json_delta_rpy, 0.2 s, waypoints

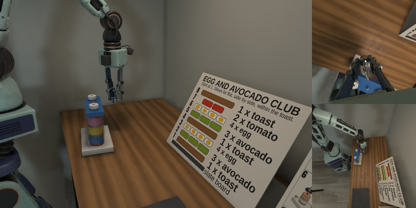R 389 -146 166, 0 0 -100, 23 -97 0, 31. Base. Camera -150 -876 452, 69 64 -34, 69 -73 1

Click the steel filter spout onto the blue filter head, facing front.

{"arm": {"position": {"x": -30.1, "y": -2.7, "z": 29.0}, "rotation": {"roll": 0.3, "pitch": 0.4, "yaw": -14.5}, "grip": 0.13}}
